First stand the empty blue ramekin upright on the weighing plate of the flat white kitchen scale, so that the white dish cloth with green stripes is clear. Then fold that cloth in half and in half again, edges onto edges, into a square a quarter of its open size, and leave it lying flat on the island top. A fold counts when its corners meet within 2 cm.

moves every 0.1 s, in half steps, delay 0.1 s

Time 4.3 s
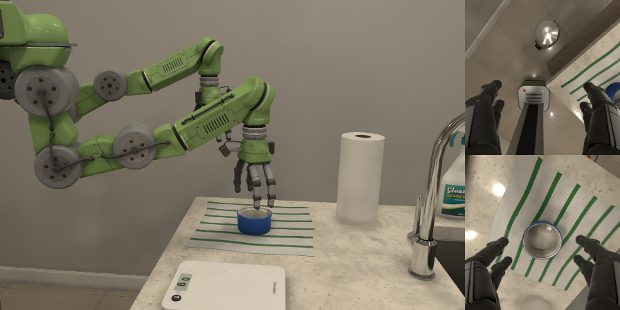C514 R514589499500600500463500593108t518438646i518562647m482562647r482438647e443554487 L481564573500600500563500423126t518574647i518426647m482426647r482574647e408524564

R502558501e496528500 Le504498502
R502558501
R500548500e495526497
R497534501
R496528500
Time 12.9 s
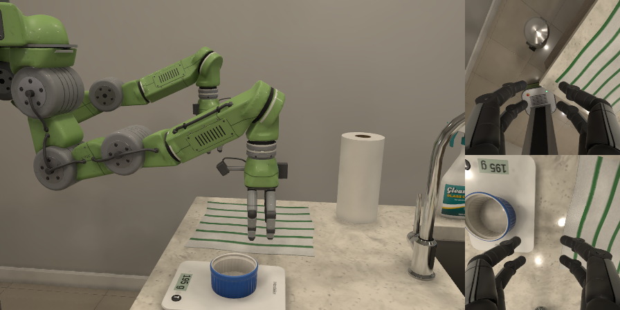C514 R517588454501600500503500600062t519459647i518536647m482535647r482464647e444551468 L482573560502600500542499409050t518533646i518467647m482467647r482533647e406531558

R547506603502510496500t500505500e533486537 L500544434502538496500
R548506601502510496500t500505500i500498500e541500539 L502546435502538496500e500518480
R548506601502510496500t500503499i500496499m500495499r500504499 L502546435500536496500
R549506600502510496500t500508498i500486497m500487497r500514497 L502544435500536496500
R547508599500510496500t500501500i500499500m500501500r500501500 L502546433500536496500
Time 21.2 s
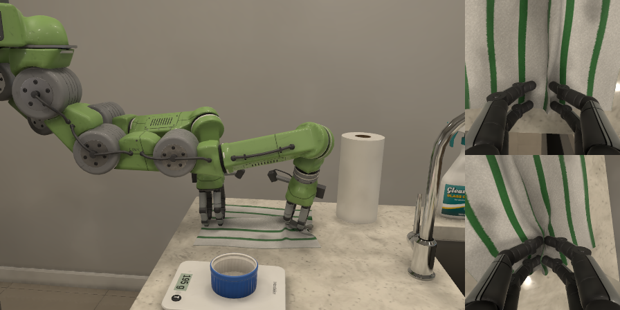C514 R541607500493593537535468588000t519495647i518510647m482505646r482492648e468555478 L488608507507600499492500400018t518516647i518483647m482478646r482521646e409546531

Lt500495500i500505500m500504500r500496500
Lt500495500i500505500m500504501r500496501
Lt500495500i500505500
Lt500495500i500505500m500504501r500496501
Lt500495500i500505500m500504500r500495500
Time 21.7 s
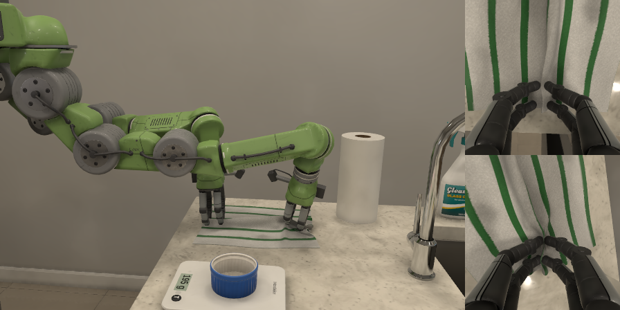C514 R541607500493593537535468588000t519495647i518510647m482505646r482492648e468555478 L488608507507600499492500400003t518509647i518490647m482483646r482515646e409546531

Lt500495500i500505500m500505500r500495500
Lt500495500i500506500m500505500r500495500
Lt500493499i500507499r500496500
Lt500497498i500506498m500504500r500495500
Lt500497498i500504498m500505500r500495500
Lr500499500
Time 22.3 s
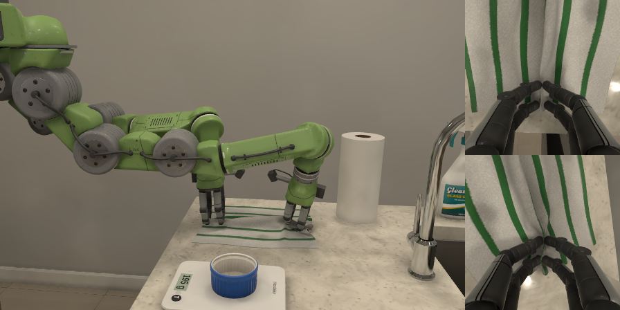C514 R541607500493593537535468588000t519495647i518510647m482505646r482492648e468555478 L488608507507600499492500400000t518507649i518491649m482488647r482510647e409546531

Lm500505500
Lm500505500
Lm500505500
Lm500502500
Lt500487494i500519491m500515493r500484493
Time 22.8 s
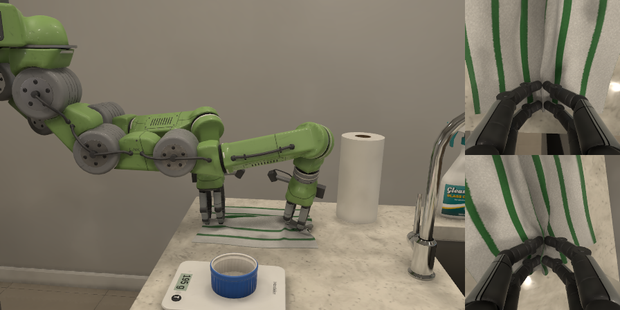C514 R541607500493593536535468588000t519495647i518510647m482505646r482492648e468555478 L488608507507600499492500400000t518507648i518491648m482493647r482510647e409546531

Lt500476486i500533480m500528482r500470482
Lt500469480i500542469m500538472r500460472
hold
Lm500537473
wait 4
R497486501 L495486502
R496472500 L493468501
R495458496500502500500 L495446497497498501500
R492450488500504500500 L493438492495498502500
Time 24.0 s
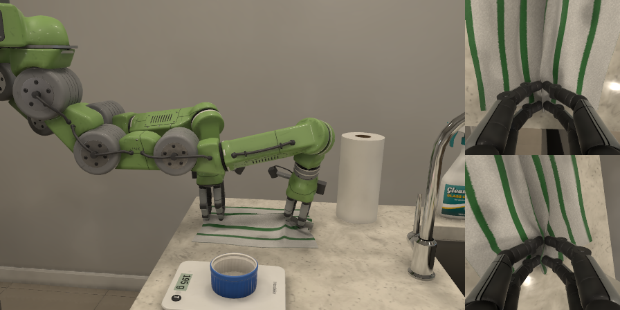C514 R541604500493593537535468588000t519495647i518510647m482505646r482492648e468554478 L488604507507600499492500400000t518506647i518493647m482494646r482509646e409545531

R490436473502506501500 L493426486489496504500
R486426463502510501500 L490422480484494506500
R485420456502512501500 L489420477481492507500
R485420456501510503500r500544467 L489420475481492507500
R487420457501510503500 L489422475481494507500
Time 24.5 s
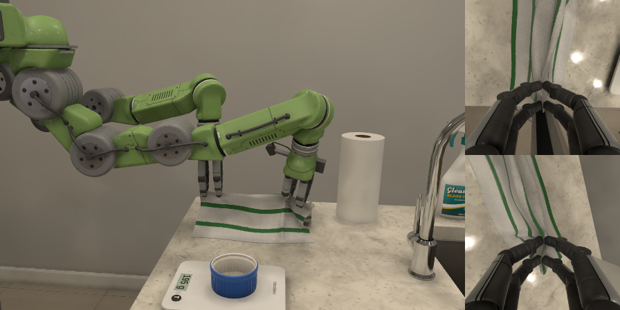C514 R540588493496592538541467585000t518495647i518510647m482505646r482492648e467548474 L487588503504599489496489401000t518506647i518493647m482494646r482509646e411536532

R488426459501510503500 L489426477481494507500
R489442466501508503500 L489442482484496506500
R490456478501506503500 L492458488489496504500
R492476488 L494480495
L494492499
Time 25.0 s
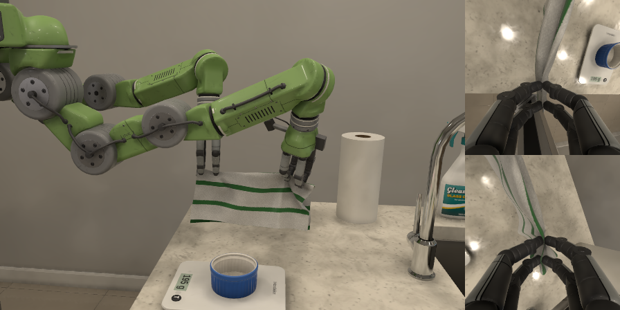C514 R538571483497592539549467581000t518495647i518510647m482505646r482492648e466536469 L485571497500597475502475403000t518506647i518493647m482494646r482509646e412527533

hold
hold
hold
hold
hold
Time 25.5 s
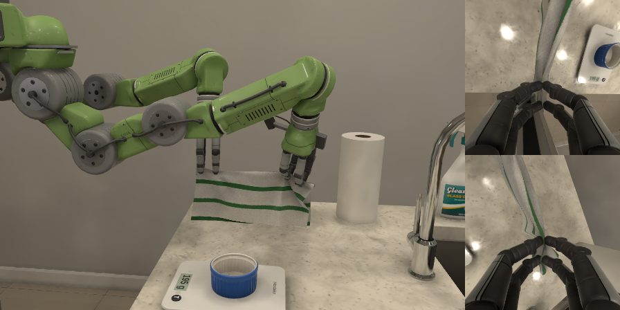C514 R538571483497592539549467581000t518495647i518510647m482505646r482492648e466535469 L485570497500597475502475403000t518506647i518493647m482494646r482509646e412526533

hold
hold
hold
hold
hold
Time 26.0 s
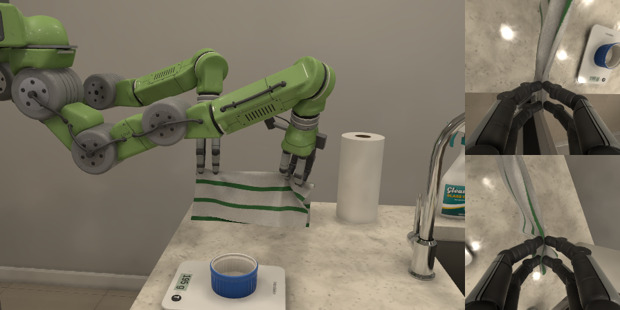C514 R538571483497592539549467581000t518495647i518510647m482505646r482492648e466535469 L485570497500597475502475403000t518506647i518493647m482494646r482509646e412526533

hold
hold
hold
hold
hold
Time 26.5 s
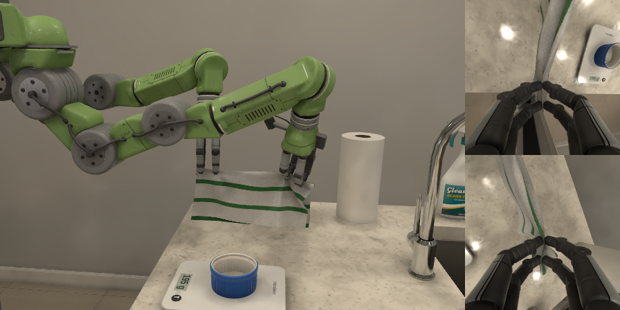C514 R538571483497592539549467581000t518495647i518510647m482505646r482492648e466535469 L485570497500597475502475403000t518506647i518493647m482494646r482509646e412526533

hold
hold
hold
hold
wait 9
R500510515496498498500 L496512514
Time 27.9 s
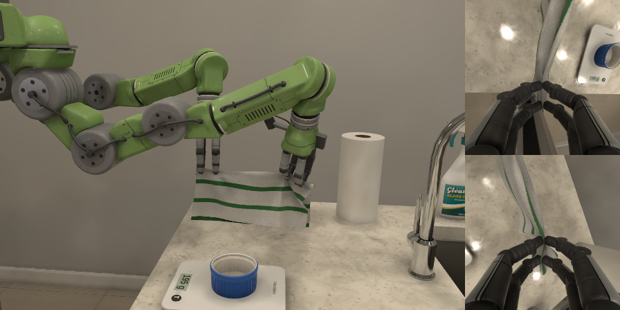C514 R538571483497592539549467581000t518495647i518510647m482505646r482492648e466535469 L485570497500597475502475403000t518506647i518493647m482494646r482509646e412526533

R502524529493496497500 L498526528503502497500
R504540548486494496500 L503542546506504496500
R509548557483494494500 L508550554509506495500
R508552563483494494500 L508554559509506495500
R508550563483494494500 L506552558509506495500
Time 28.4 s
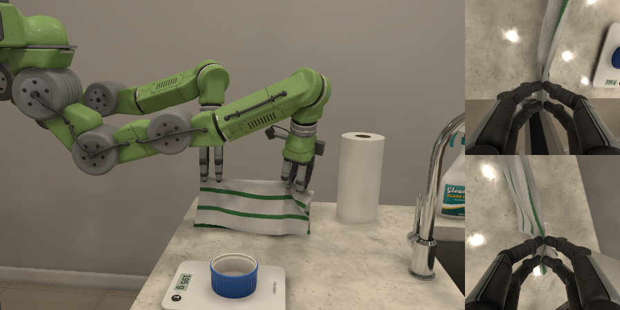C514 R540581493498596530544474586000t518495647i518510647m482505646r482492648e466542475 L487580506501598480499480402000t518506647i518493647m482494646r482509646e412532536

R507548561483492494500 L507550556509504495500
R507548561483492494500 L505550555509504495500
R509548561485492495500 L506550558509506495500
R509548561485494493500 L508550559509506495500
R508548563484494492500 L509550557509504495500
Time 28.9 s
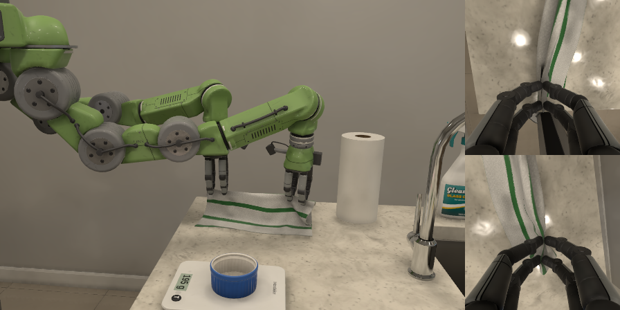C514 R543594509500599515537486592000t519495647i518510647m482505646r482492648e468549487 L490593521504599487493487401000t518506647i518493647m482494646r482509646e411540542

R507548561484494492500 L507550556509504495500
R506538554486494496500 L504542548507504494500
R504530544489494495500 L504532539506504496500
R502518534491496496500 L502522529503504497500
R500512524493498497500i500460473m500461472r500543468 L500512524503502497500i500540471m500536474r500462474
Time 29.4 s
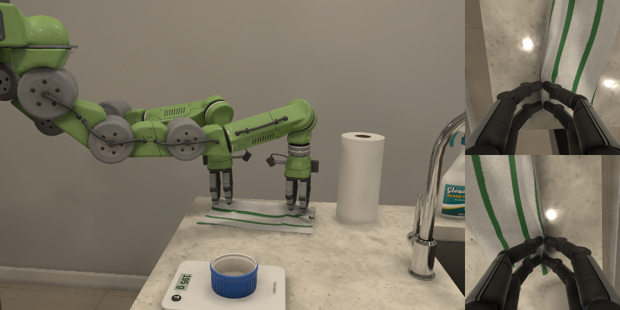C514 R546605522503600503532497595000t519495647i518510647m482505646r482492648e469551498 L493605534507600493490493401000t518506647i518493647m482494646r482509646e411546546

R499504513t500519488i500470482m500472481r500533478 L498506514t500479487i500530481m500526483r500472483
Rt500500497i500491495m500495495r500509493 L497500505t500498495i500507494m500504495r500493495
R496498500501498498500t500487500i500508500m500512500r500490498 Lt500512499i500490499m500488500r500509500
Rt500485500i500511500m500515501r500488498 Lt500514500i500486500m500485501r500512501
Rt500485501i500514501m500517502r500486499 Lt500514501i500484501m500485502r500514502
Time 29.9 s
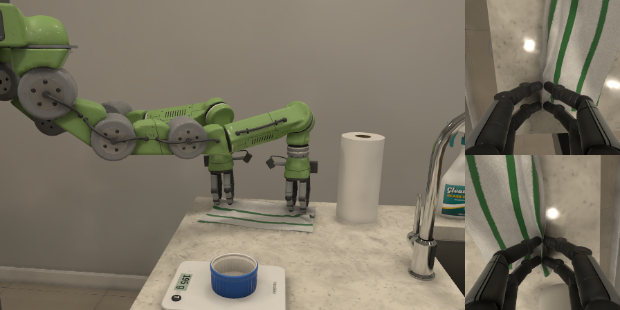C514 R546606525504600500531498595006t519489646i518511645m482509645r482490646e470551501 L494606536508600494489495401005t518512645i518491645m482490645r482511645e411547548

Rt500494500i500507501m500509501r500492500 Lt500506500i500492501m500492501r500508501
Rt500499500m500502500r500498500 Lt500501500m500498500r500502500
Lt500498500i500501500m500501500
Ri500499500 Lr500499500
hold
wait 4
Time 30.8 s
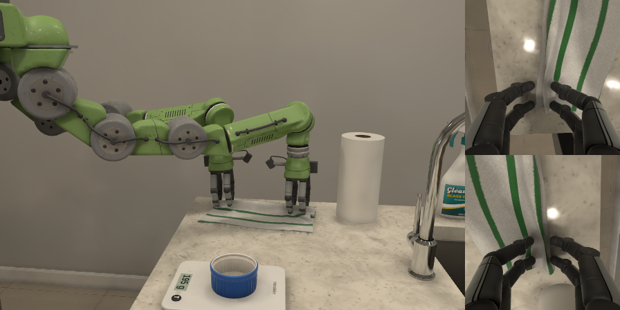C514 R546606525504600501531498595025t519479646i518520647m482520646r482480646e470551501 L494606536508600494489495401024t518520646i518480646m482480646r482520646e411547548

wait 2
R497496516 L498496514
R497490530 L500492529
R497470530 L500478533
R493452519t500497500i500504500m500503500r500496500 L496462527t500504500i500497500m500497500r500503500
R487440505500494500500t500491500i500509500m500509500r500491500 L494436522t500509500i500491500m500491500r500509500
R478444494500486500500t500488500i500512500m500512500r500487500e495474497 L490420526t500514500i500486500m500486500r500514500e506476507
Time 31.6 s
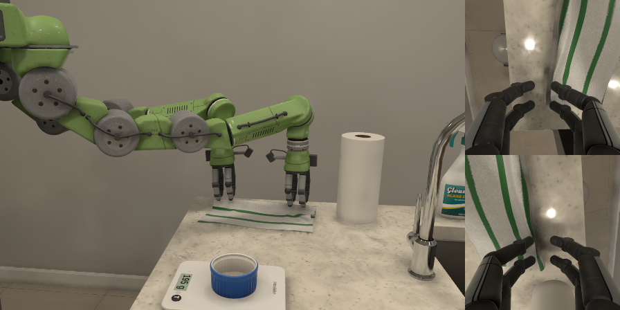C514 R547601530505600500531498595026t519479646i518521647m482521646r482480646e471547504 L494602542508599493489494401025t518520646i518479646m482479646r482520646e412545550

R478460490500476500500i500510500m500510500 L484420548t500515500i500485500m500485500r500515500
R479480493499468502500 L478434571t500510500r500511500
R480492495499464502500 L478444587
R480494495497464501500 L479446589
R477494492497464501500 L478448585
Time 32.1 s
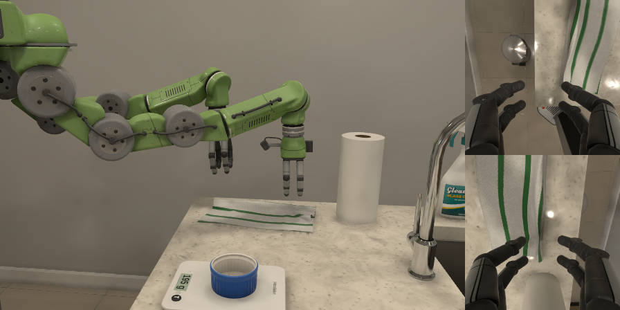C514 R542593528504600501509498600050t519467646i518533647m482532647r482467646e468544503 L491584555508599494489495401058t518537646i518463646m482463646r482537647e410539557

R476494491497464501500 L479452574
R475496488499464502500 L481462555
R475496488499464502500 L487474538
R476496489499464502500 L492488518
R477496492500464500500 L495494506
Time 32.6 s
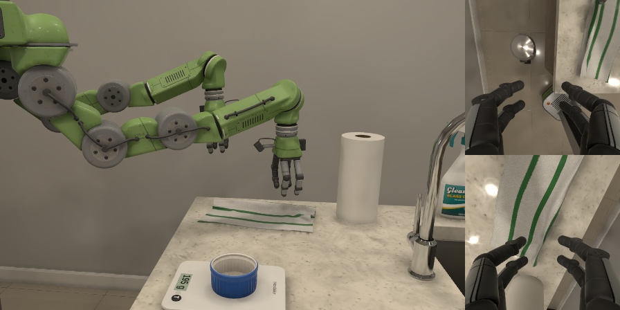C514 R537592526503600501476499597050t519467646i518533647m482533647r482467646e463546501 L488574572508599493489494401059t518538646i518463646m482462646r482538646e409532566

R476496491497462501500
R476496491497464501500
R475496493499464502500
R475496493499464502500
R476496491497464501500
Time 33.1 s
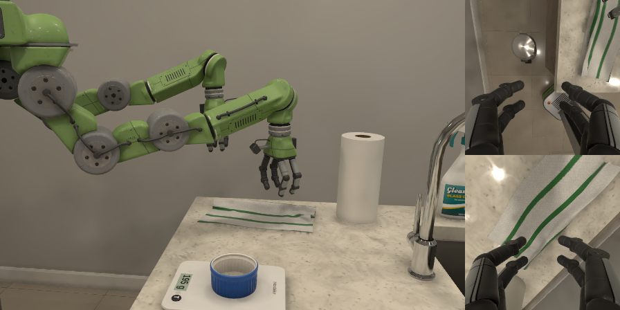C514 R533592524503600501449500586050t519467646i518533647m482533647r482467646e459546499 L488573573508600494489495401059t518538646i518463646m482462646r482538646e409532566

R476496491498464499500
R476496491500464500500
R477494492499464502500
R477496492499464502500
R476496491497464501500
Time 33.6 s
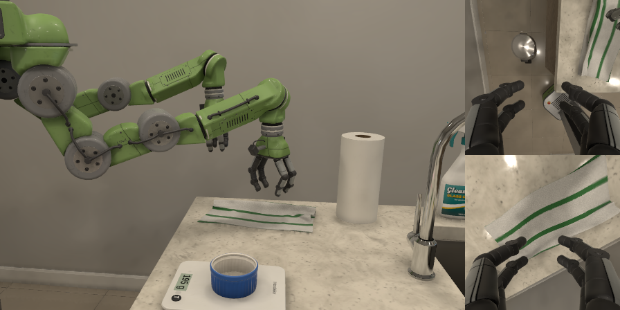C514 R527591522502600501422501562050t519467646i518533647m482533647r482467646e454546497 L488573573508600494489495401059t518538646i518463646m482462646r482538646e409532566

R476496491497464501500e485502495
R476496491499464502500e486506496
R477496492499466502500e489508495
R479496493499470502500e491502496
R483496494500476500500e494502499
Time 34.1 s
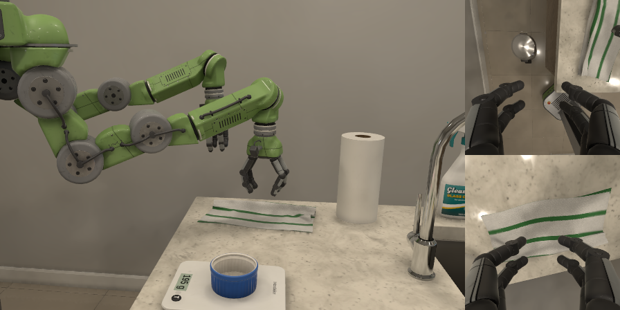C514 R522591520501600501407500537050t519467646i518533647m482533647r482467646e449546495 L488574573508600494489495401059t518538646i518463646m482462646r482538646e409532566

R486498496500484500500
R492500498498492499500
hold
hold
hold
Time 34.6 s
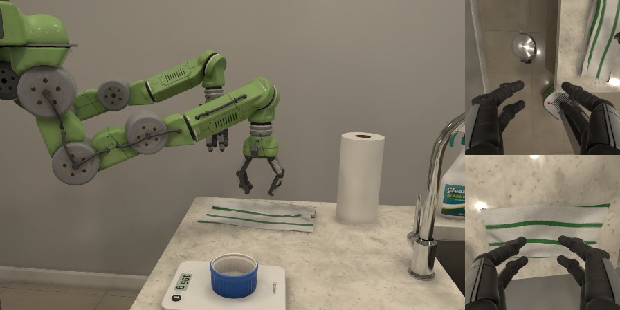C514 R519591518501600500402501522050t519467646i518533647m482533647r482467646e447547495 L488573573508600494489495401059t518538646i518463646m482462646r482538646e409532566

R493512501
R490528502
R487548505
R487556505
R487552505
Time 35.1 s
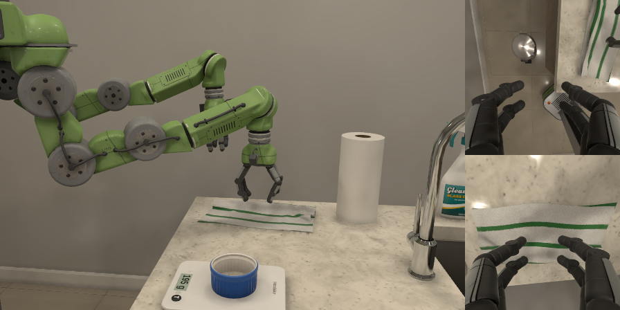C514 R518596519501600500402501522050t519467646i518533647m482533647r482467646e446551495 L488573573508600494489495401059t518538646i518463646m482462646r482538646e409532566

R492536503
R495526502500500500500
R496522500
R496522500
R496518500
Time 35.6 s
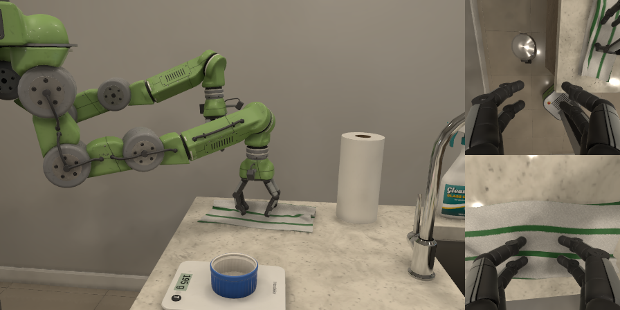C514 R517606520500600500402500522050t519467646i518533647m482533647r482467646e444557495 L488573573508600494489495401059t518538646i518463646m482462646r482538646e409532566

R497510501
hold
L497500501
hold
Rt500502500i500498500m500498500r500502500
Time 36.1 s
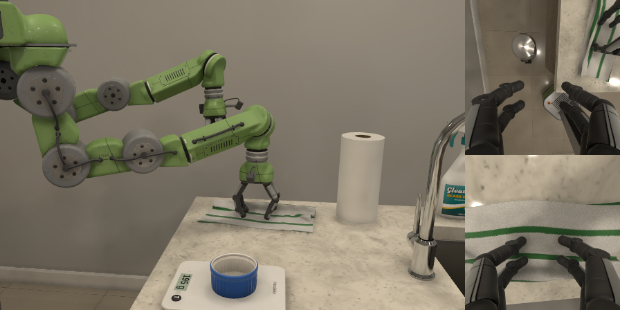C514 R517608520500600500402500522050t519467646i518533646m482533646r482467646e444559495 L487574573508600494489495401059t518538646i518463646m482462646r482538646e409532566

Rt500505500i500495500m500495500r500504500
hold
Rt500505500r500504500
Rt500505500i500496500m500496500r500504500
Ri500496500m500496500r500504500
Rt500505500i500496500m500496500r500504500
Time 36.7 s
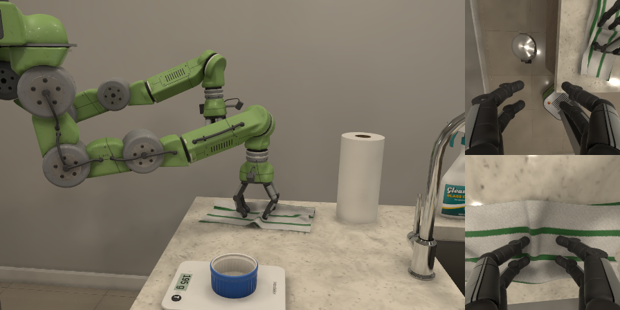C514 R517608520500600500402500522040t519473646i518529646m482528646r482471646e444559495 L488574573508600494489495401059t518538646i518463646m482462646r482538646e409532566

Rt500504500i500496500m500496500r500504500
Rt500504500i500496500m500496500r500504500
Rt500504500m500496500r500504500
Rt500504500i500496500m500496500r500504500
Rt500504501m500496501r500504501
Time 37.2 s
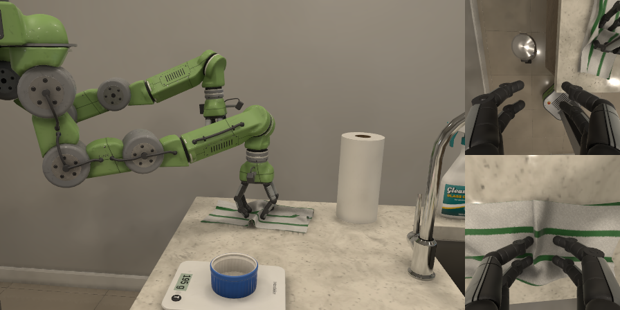C514 R517609520501600500402501522029t519479646i518524646m482523646r482476646e444559495 L488574573508600494489495401059t518538646i518463646m482462646r482538646e409532566

Rt500504501i500497501r500504501
Rt500505500i500497500m500496500r500504500
Rt500506500i500496501m500495500r500505500
Rt500506500i500496500m500495500r500505500
Rt500505500i500496500m500496500r500505500
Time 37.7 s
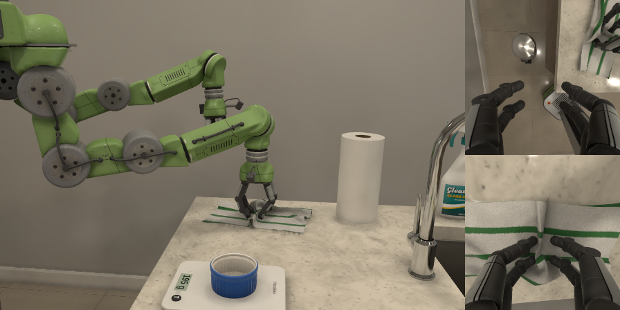C514 R517608520501600500402501522018t519486647i518520646m482518646r482482647e444559495 L488574573508600494489495401059t518538646i518463646m482462646r482538646e409532566

Rt500505500i500495500m500495500r500505500
Rt500506500m500495500r500505500
Ri500495500r500505500
Rt500502499i500495500m500495500r500505500
Ri500495500m500495500r500505500
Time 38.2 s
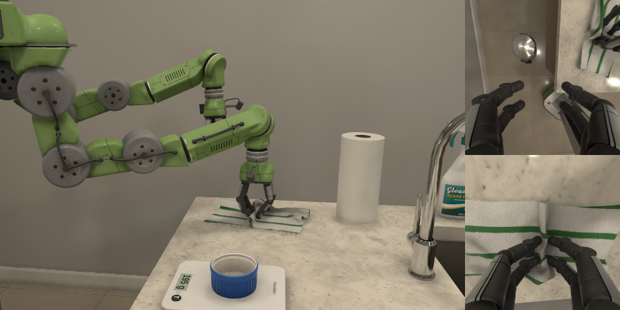C514 R517608520501600500402501522006t519494647i518516647m482512647r482489647e444559495 L488574573508600494489495401059t518538646i518463646m482462646r482538646e409532566

Rt500499500i500495500m500495500r500506500
Ri500494500m500494500r500506500
Ri500494499m500493499r500507499
Ri500494500m500498499r500502499
Ri500494499
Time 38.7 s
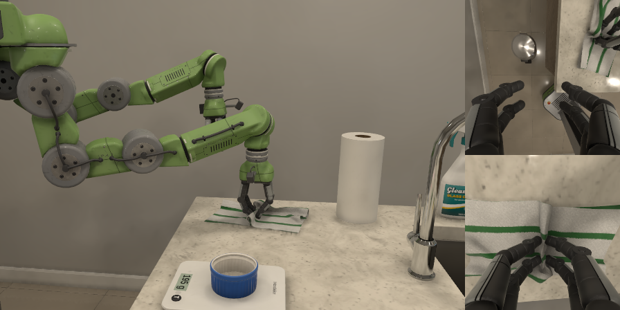C514 R517608520501600500402501522002t519492647i518510647m482510648r482492648e444559495 L487574573508600494489495401059t518538646i518463646m482462646r482538646e409532566

Ri500493499
Rt500507497i500491496m500491496r500510496
Rt500518491i500477487m500476487r500525486
Rt500527483i500464475m500463476r500538475
Rt500530481i500460471m500459472r500541470
Rm500460472
hold
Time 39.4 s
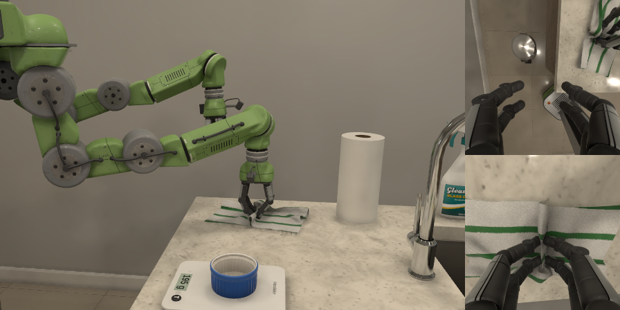C514 R517608520501600500402501522000t518492647i518508647m482509646r482493647e444559495 L488574573508600494489495401059t518538646i518463646m482462646r482538646e409532566

Rr500540471
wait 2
R496486500
R496466500
R500444500
R499434502500502500500
R502438505500510500500
R507448508500518500500
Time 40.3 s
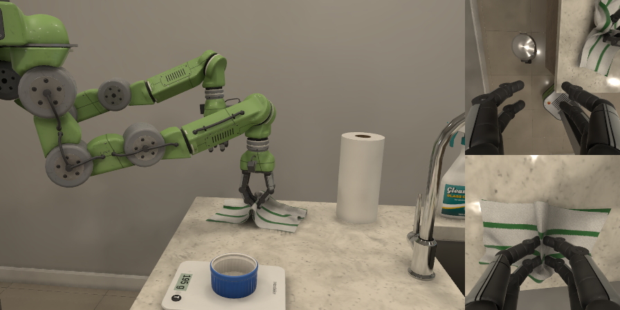C514 R517599520501600500403501522000t518492647i518508647m482509646r482493647e445553495 L488574573508600494489495401059t518538646i518463646m482462646r482538646e409532566

R511460510500526500500
R512466512500532500500
R516468514500536500500
R517466515500536500500
R517468515502536501500
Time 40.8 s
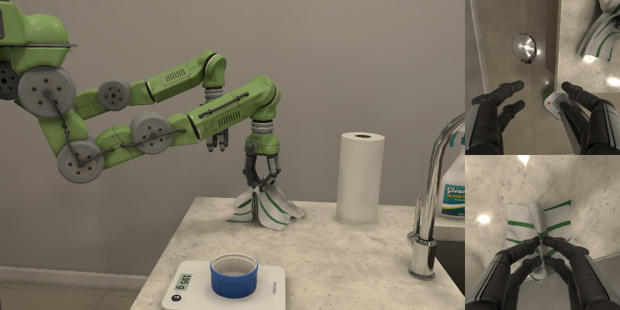C514 R521589523501600500411501545000t518492647i518508647m482509646r482493647e450547497 L488574573508600494489495401059t518538646i518463646m482462646r482538646e409532566

R517468515500536500500
R517468515501536498500
R517466516501534498500
R515468516501534498500
R516468514500536500500
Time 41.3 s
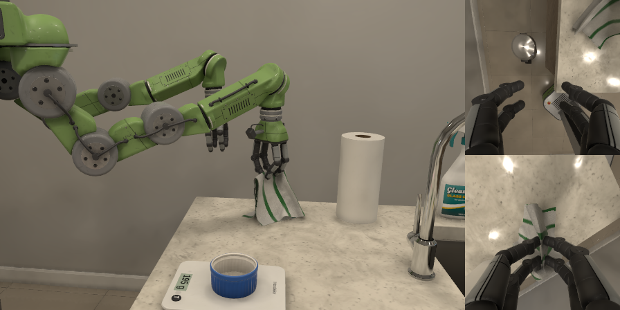C514 R526581527500600500429500571000t518492647i518508647m482509646r482493647e457541500 L488574573508600494489495401059t518538646i518463646m482462646r482538646e409532566

R517468515500536500500
R517466515501536498500
R517466516501536498500
R515468516501536498500
R516470514500534500500
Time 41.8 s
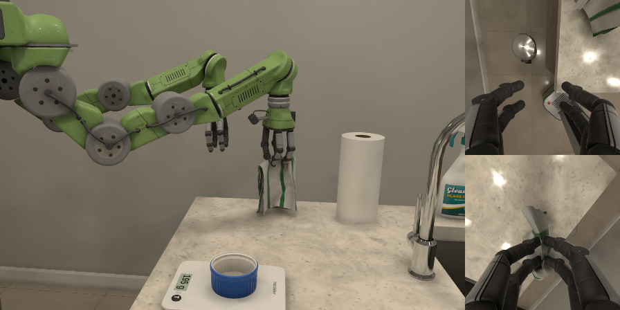C514 R532573531500600500455500589000t518492647i518508647m482509646r482493647e463535504 L488574573508600494489495401059t518538646i518463646m482462646r482538646e409532566

R515472511500530500500
R509476509501522498500
R504484506501516498500
hold
R497496501
